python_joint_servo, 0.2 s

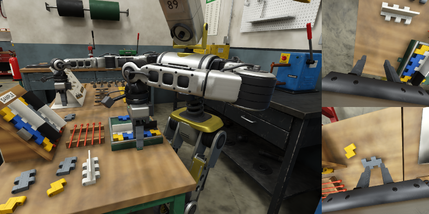R joints 82 68 -81 70 -93 91 -155, 469 -502 90, 0 0 -100, -39 -92 0, 29. L joints 91 38 -87 105 92 -94 42, 427 136 131, 0 0 -100, -42 -91 0, 52. Torso joints 408. Base. Camera 706 540 412, -64 -69 -34, -74 67 2
right.servo_j([1.431, 1.185, -1.408, 1.217, -1.629, 1.584, -2.709])
right.gripper.move(0.029)
left.servo_j([1.597, 0.672, -1.511, 1.840, 1.609, -1.640, 0.741])
left.gripper.move(0.052)
torso.move(0.408)
base.move(0.000, 0.000, 0.000)

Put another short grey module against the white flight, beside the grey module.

right.servo_j([1.405, 1.165, -1.414, 1.192, -1.630, 1.552, -2.714])
left.servo_j([1.596, 0.671, -1.512, 1.837, 1.609, -1.640, 0.739])
